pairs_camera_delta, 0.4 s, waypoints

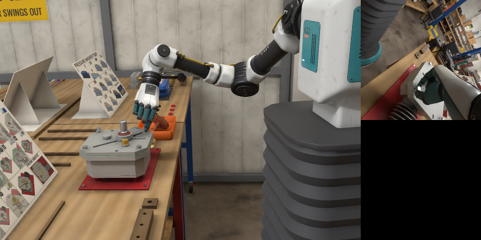R -112 20 1256, -24 92 29, 9 32 -94, 0, tips 15 36 124, 17 59 126, 6 44 72, -10 41 64, -21 39 58. Base. Camera 1442, -4 -94 -32

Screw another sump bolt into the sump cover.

position x=+1 y=+0 z=+0 rotation rx=+1.4 ry=+35.0 rz=+12.1 grip=-1 thumb thumb_x=+2 thumb_y=+17 thumb_z=-6 index index_x=+2 index_y=-18 index_z=-7 middle middle_x=+0 middle_y=+0 middle_z=-4 ring ring_x=+0 ring_y=+0 ring_z=-4 little little_x=+1 little_y=+1 little_z=-4 | base forward=+0 left=+0 turn_left=+0.0
